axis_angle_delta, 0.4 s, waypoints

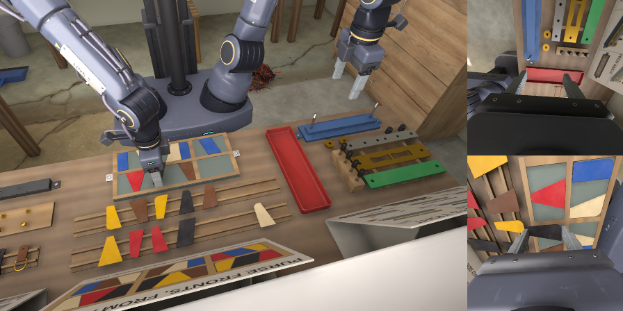R 352 -111 42, 0 0 -100, -100 0 0, 68. L 339 391 232, 0 0 -100, 100 0 0, 75. Camera 847 -46 674, -61 18 -77, 26 97 2

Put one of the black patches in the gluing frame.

right position: -1.1 1.4 -1.6; rotation: 0.25 0.56 -0.79 0.6; gripper: 6.5
left position: 0.0 0.0 0.0; rotation: -0.30 -0.92 0.26 0.2
